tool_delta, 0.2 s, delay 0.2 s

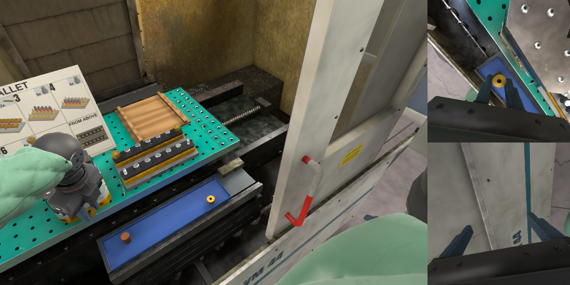R 512 843 405, -47 58 67, 36 81 -45, 110. L -328 541 329, -10 99 3, 27 0 96, 26. Base. Camera 1568, -3 70 72, 100 4 0

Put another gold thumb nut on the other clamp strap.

R500500500500500500500 L508523433506499442475
